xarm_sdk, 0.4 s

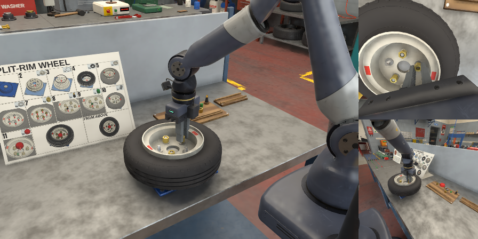R 438 215 90, 0 0 -100, 35 -94 0, 16. Base. Camera -202 661 573, 73 -49 -48, -55 -83 2
arm.set_servo_cartesian([437.8, 215.0, 90.0, 179.9, -0.2, 20.8])
arm.set_gripper_position(126)
base.move(0.0, 0.0, 0.0)

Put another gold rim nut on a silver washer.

arm.set_servo_cartesian([437.3, 216.1, 88.2, 180.0, -0.2, -30.8])
arm.set_gripper_position(2)
